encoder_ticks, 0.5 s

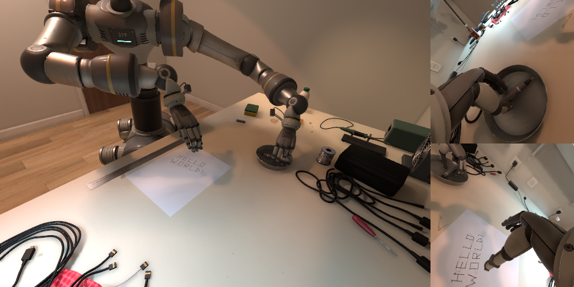R joints 105 -5 -94 91 -137 69 -114, 576 242 851, 2 2 -100, 79 62 3, 80, tips 13 -7 104, 18 85 105, 3 85 105, -10 86 102, -24 85 87. L joints 15 70 7 75 105 -57 -60, 549 563 761, 1 -1 -100, -86 51 -1, 25, tips 12 -21 105, 20 -58 106, 5 -58 105, -8 -33 54, -18 -33 49. Torso joints 148. Camera 1106 242 1202, -82 13 -56, 10 99 7
3245,1996,980,3083,487,2829,748,80,13,-7,104,18,85,105,3,85,105,-10,86,102,-24,85,87,2223,2839,2130,2898,3240,1405,1361,25,12,-21,105,20,-58,106,5,-58,105,-8,-33,54,-18,-33,49,148

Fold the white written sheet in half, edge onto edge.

3245,1996,980,3083,487,2829,748,80,13,-7,105,18,85,106,3,85,105,-11,86,102,-24,84,87,2162,2869,2199,2938,3250,1393,1396,28,12,-18,105,20,-61,106,5,-61,105,-8,-34,55,-18,-33,50,148
